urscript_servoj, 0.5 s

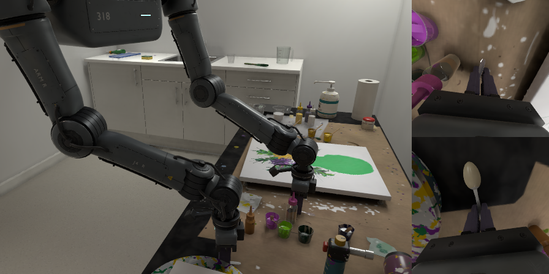R joints 6 -7 -29 62 11 -72 -15, 394 -28 13, 0 0 -100, -57 82 0, 9. L joints 14 1 7 56 3 -70 4, 479 297 13, 0 0 -100, -23 97 0, 10. Torso joints 672. Base. Camera 692 -549 617, -52 76 -39, 83 56 0
servoj([0.1114, -0.1283, -0.5102, 1.0907, 0.1854, -1.2497, -0.2594]) # right
rq_move(230) # right
servoj([0.2456, 0.0176, 0.1167, 0.9804, 0.0451, -1.2283, 0.0743]) # left
rq_move(228) # left
set_torso([0.672])
set_base([0.000, 0.000, 0.0000])

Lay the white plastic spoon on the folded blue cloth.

servoj([0.1191, -0.1328, -0.5060, 1.0650, 0.1788, -1.2325, -0.2553]) # right
rq_move(238) # right
servoj([0.2560, 0.0188, 0.1174, 0.9516, 0.0437, -1.2096, 0.0750]) # left
rq_move(232) # left
set_torso([0.688])
set_base([0.000, 0.000, 0.0001])
